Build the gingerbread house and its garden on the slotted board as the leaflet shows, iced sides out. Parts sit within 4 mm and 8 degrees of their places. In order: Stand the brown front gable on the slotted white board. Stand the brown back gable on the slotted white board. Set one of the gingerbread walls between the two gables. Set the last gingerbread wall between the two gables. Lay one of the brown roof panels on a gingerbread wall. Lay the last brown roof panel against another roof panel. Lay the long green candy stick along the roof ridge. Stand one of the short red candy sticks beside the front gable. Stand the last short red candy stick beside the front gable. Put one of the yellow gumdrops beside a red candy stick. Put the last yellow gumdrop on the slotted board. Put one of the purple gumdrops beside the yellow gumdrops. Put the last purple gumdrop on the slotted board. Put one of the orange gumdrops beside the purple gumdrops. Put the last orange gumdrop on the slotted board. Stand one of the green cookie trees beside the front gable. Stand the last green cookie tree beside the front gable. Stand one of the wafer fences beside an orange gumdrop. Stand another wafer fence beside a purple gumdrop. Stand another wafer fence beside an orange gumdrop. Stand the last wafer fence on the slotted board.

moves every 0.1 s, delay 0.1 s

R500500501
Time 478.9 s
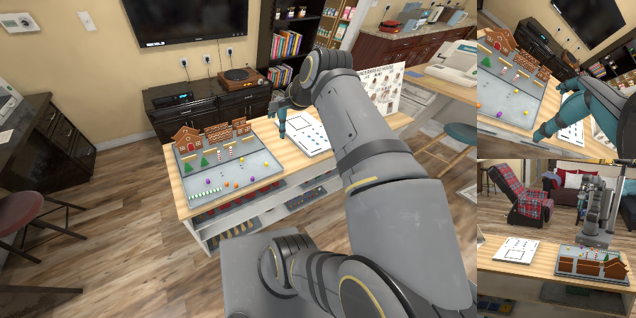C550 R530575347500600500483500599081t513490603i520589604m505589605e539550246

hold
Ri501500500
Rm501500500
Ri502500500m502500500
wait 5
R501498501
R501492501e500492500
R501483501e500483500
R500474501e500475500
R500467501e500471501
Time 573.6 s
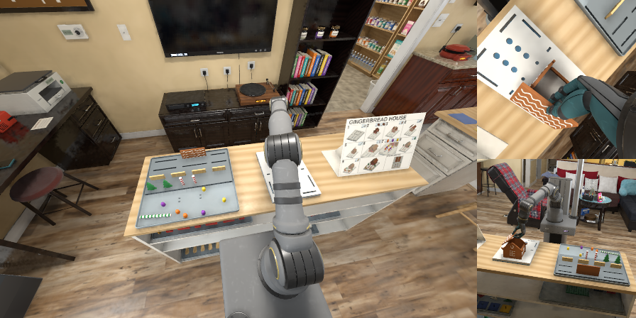C550 R562639398578562508438578498001t513532605i520545606m505547605e530576322

R498517501503501496500
R497513500
R499509500
R500507500500500500500
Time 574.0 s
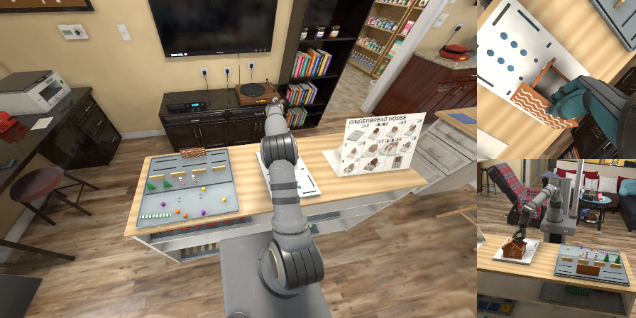C550 R561644398580559509441581501001t513532605i520545606m505547605e528576322

R502505500
R503503500t503512497i498492497m500496499
Rt501504499i499497499m500499500
R501500500t500500499i500501500m500501500
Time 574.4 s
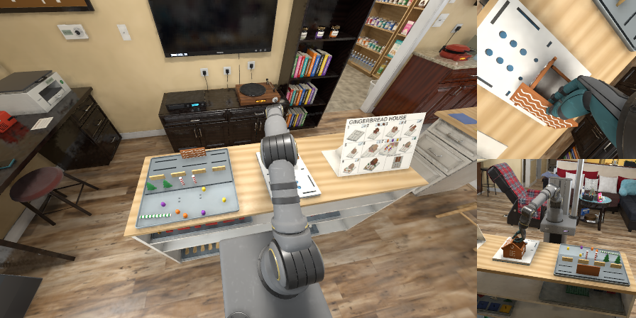C550 R562645398580559509441581501002t512531605i520544606m505547605e528577322

R500499500t500499500i500502500m500502500
R498497500t501499500i500502500m500502500
R491492499t501498500i500503500m500503500
R485486498t500496500i500507500m500506500
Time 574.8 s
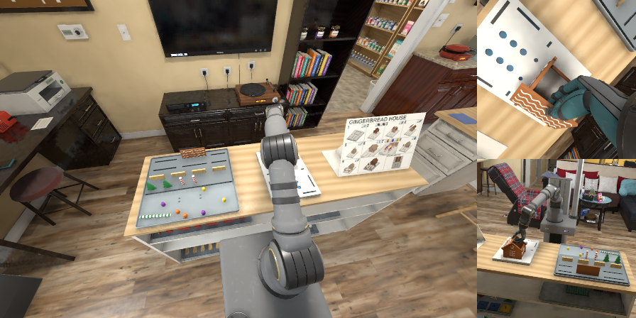C550 R561645398580559509441581501006t513529605i520547606m505549605e528577322

R483481498t500495500i500508500m500506500
R486479498t500496500m500503500
R492484499t500498499m500501500
R496490499
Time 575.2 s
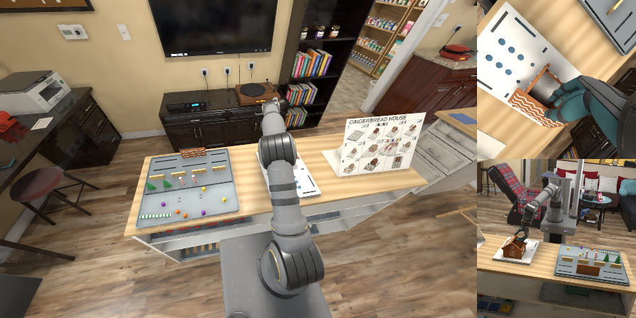C550 R557640397580559509441581501017t513524605i520554606m505554605e526575320

hold
hold
hold
R489501500500501500500t500498500i500502500m500503500
R476502500500502501500t500494500i500505500m500506500
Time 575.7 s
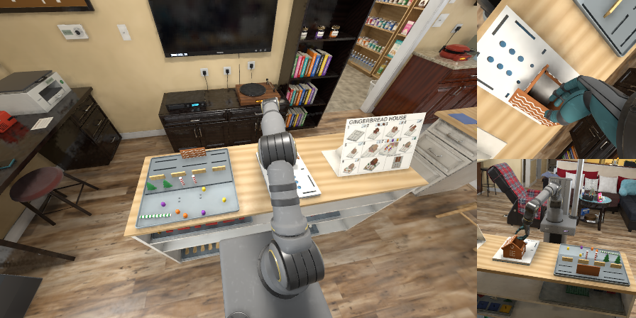C550 R556638397580559509441581501018t513524604i520555606m505554605e526574320

R459504500499507504500t500495500
R446506500498512508500
R437507499498518513500
R432508498499523516500
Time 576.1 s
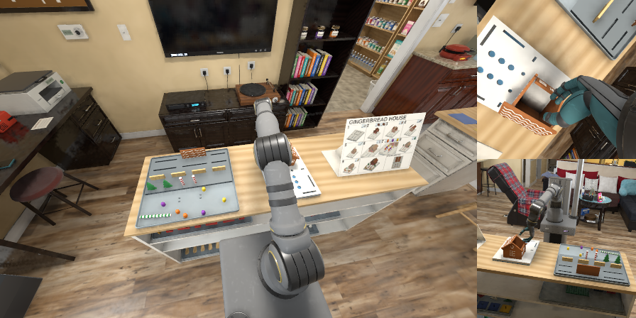C550 R545639397579562504438579504028t512519604i520560606m505560605e523576321

R432508496500527518500
R433508495500529520500
R435507497502530521500
R436506501503531521500
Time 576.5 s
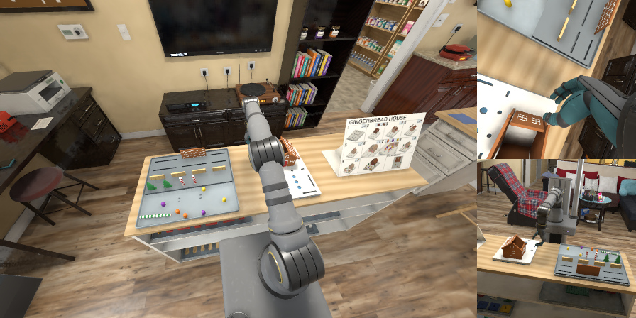C550 R523642396564575484428566522029t512519604i520560606m505560605e520581323

R437505506505531521500
R437505510506531520500
R437504515508531520500
R437503519510531519500
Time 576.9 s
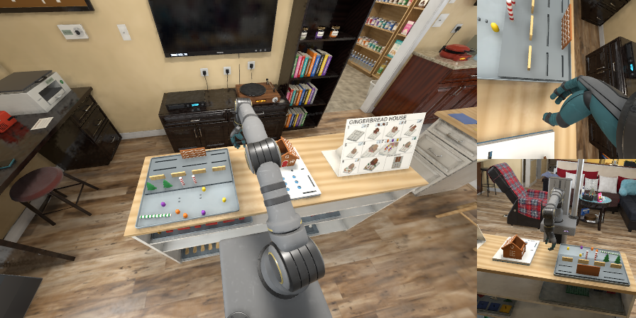C550 R502645396539587470428549549029t512519604i520560606m505560605e518583323

R438503522511530518500
R438503523513530517500
R437503522514530516500e474503491
R436504520515530515500
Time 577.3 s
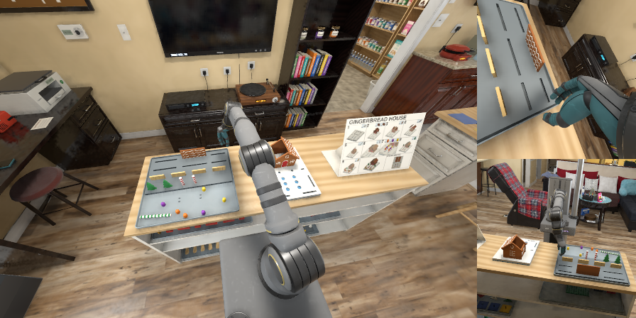C550 R481646402511595472441529575029t512519604i520560606m505560605e514584323

R434505515516529513500
R433507510516528512500
R434508500515524510500
R438509492513520507500
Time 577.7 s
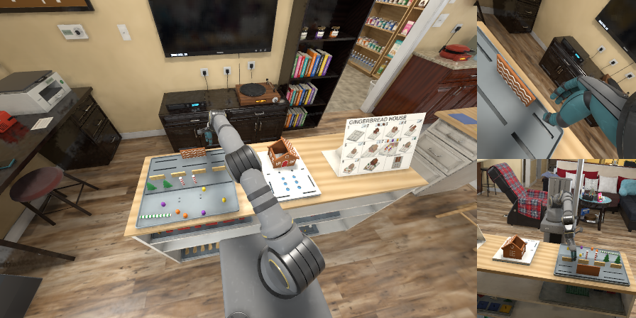C550 R460648408490599487466509593029t512519604i520560606m505560605e503586318

R449508487509513505500
R461507486
R477504490
R489502494
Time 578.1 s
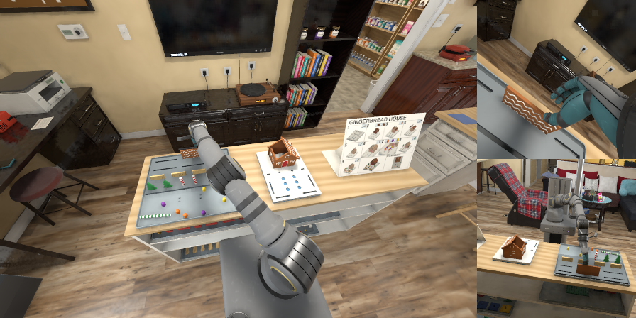C550 R442651406482598500482497598029t512519604i520560606m505560605e493590312

hold
hold
hold
hold
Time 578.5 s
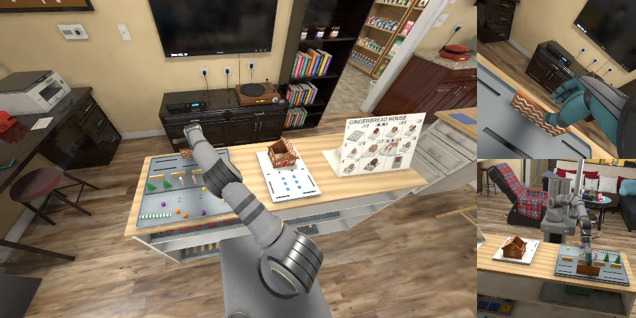C550 R439652404482598501483496598029t512519604i520560606m505560605e491591311

hold
hold
R502499500
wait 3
R500507500
R499515500t500503500i500495500m500497500
R498520500t500505500i500493500m500495500
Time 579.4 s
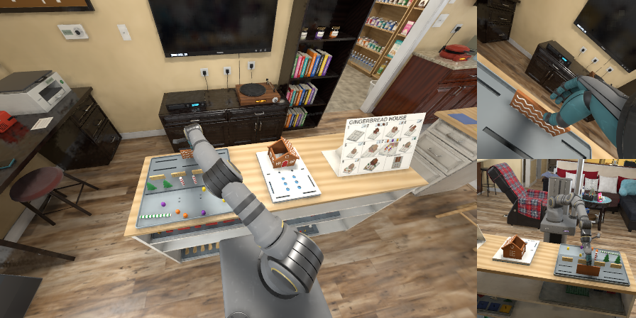C550 R439652404482598501483496598029t512519604i520560606m505560605e491591311

R499520500t500505500i500493499m500495500
R500515500t500505500i500493499m500494500
Rt500504500i500494500m500494500
Rt500504500i500495500m500494500
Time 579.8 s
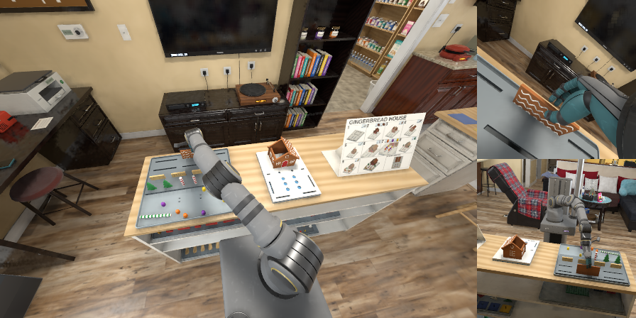C550 R438658404482598501483496598017t513524604i520552605m505554606e491594312

Rt500504500i500495500m500494500
Rt500504500i500494500m500494500
Rt500504500i500495500m500494500
R501497500i500498499m500495499
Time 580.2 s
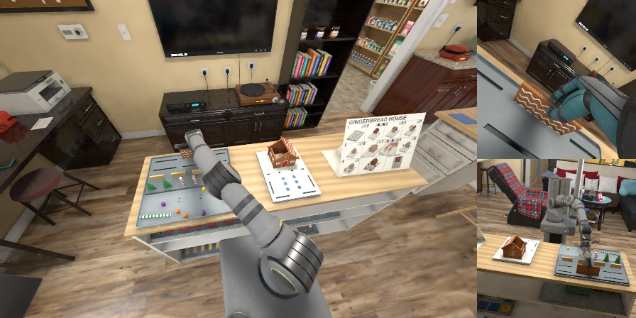C550 R438659404482598501483496598005t513529604i520546606m505547606e491594312

R501494500t500505498i499497498m500498498
R501490500t501511496i498495498m500497497
R501485500t502515495i498493498m500495497
R501482500t502513495i498493497
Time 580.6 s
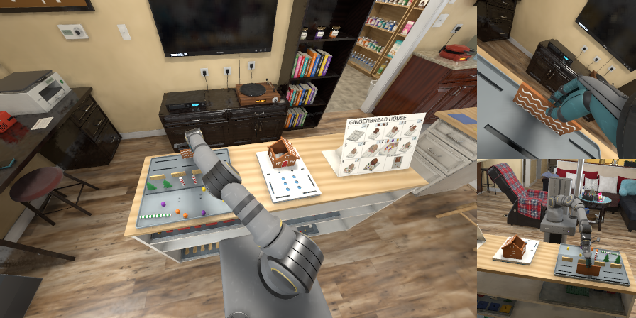C550 R438658404482598501483496598002t513530604i520544605m505545605e491594311

R501480500500499499500i498492497m499494497
R501484500
Rt501513496
R501496500500500500500
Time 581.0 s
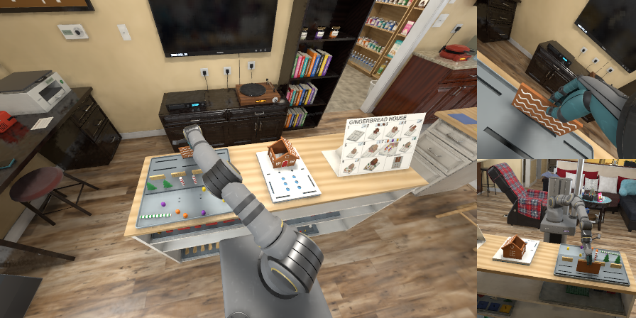C550 R438652404482598501482496598001t513530604i520544606m505545605e491591311

hold
hold
R511495504
R522490508499502500500
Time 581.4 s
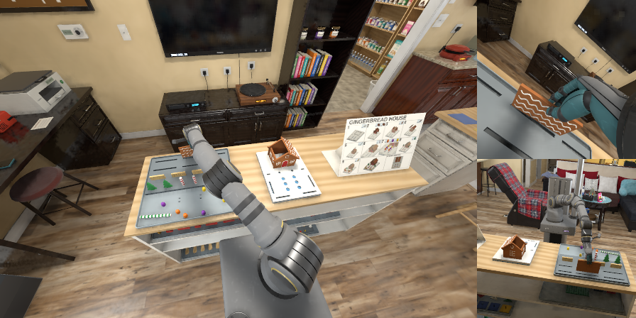C550 R438652404483598501482496598001t512530604i520544606m505545605e491591311

R537484513497507500500
R549480515493513499500
R558477515490519499500
R564477513487524500500
